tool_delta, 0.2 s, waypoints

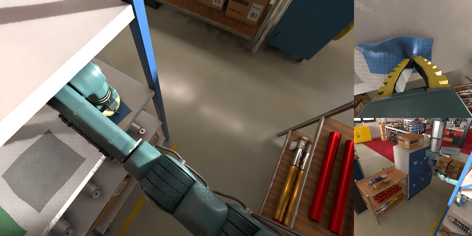R -243 521 238, -13 99 9, 58 0 82, 0. Base. Camera 1492, 0 93 36, 100 0 0

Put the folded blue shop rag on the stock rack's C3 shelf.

R488490498500497510499 B500500500
